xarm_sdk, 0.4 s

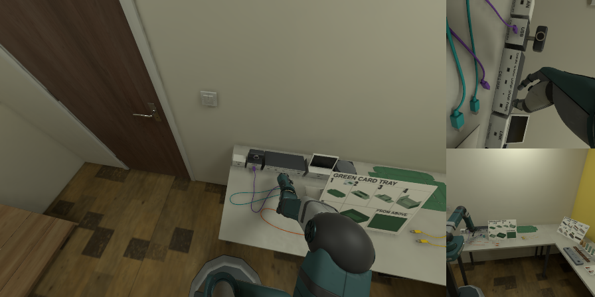R 224 648 105, 66 48 -58, -55 83 7, 7, tips 15 39 124, 21 82 125, 5 41 64. Base. Head 100 54. Camera -73 245 877, -10 58 -81, 98 17 0
arm.set_servo_cartesian([224.0, 648.2, 104.9, 173.4, 54.1, -151.8])
arm.set_gripper_position(61)
arm.move_thumb(15.0, 39.4, 124.2)
arm.move_index(20.9, 81.8, 124.9)
arm.move_middle(5.1, 40.8, 64.0)
base.move(0.0, 0.0, 0.0)
head.move(100.0, 54.1)

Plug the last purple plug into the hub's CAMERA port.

arm.set_servo_cartesian([221.3, 647.0, 103.1, 166.5, 52.1, -159.3])
arm.set_gripper_position(59)
arm.move_thumb(14.6, 39.9, 124.3)
arm.move_index(21.4, 81.8, 125.4)
arm.move_middle(5.1, 40.7, 64.0)
base.move(0.2, 0.0, 0.0)
